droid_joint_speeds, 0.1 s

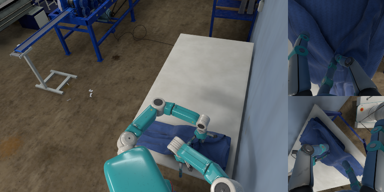R joints 128 21 -82 105 -73 76 158, 298 77 317, 28 4 -96, -64 75 -16, 45, tips 0 -29 123, 93 0 111, 0 29 123, -96 0 109. L joints 73 50 -71 90 -95 85 -43, 506 229 125, 0 1 -100, -12 -99 -1, 0, tips 0 6 125, 75 0 122, 0 -5 127, -76 0 122. Torso joints 462. Base. Camera -13 -364 1425, 20 65 -74, 91 -40 -11

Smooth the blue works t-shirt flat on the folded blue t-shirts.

[0.00, 0.00, 0.00, 0.00, 0.00, 0.00, 0.00, 0.64, 0.000, 0.000, 0.000, 0.000, 0.000, 0.000, 0.000, 0.000, 0.000, 0.000, 0.000, 0.000, 0.05, -0.07, 0.01, -0.22, 0.01, 0.01, -0.07, 1.00, 0.000, 0.000, 0.000, 0.000, 0.000, 0.000, 0.000, 0.000, 0.000, 0.000, 0.000, 0.000, 0.000, 0.000, 0.000, 0.00]
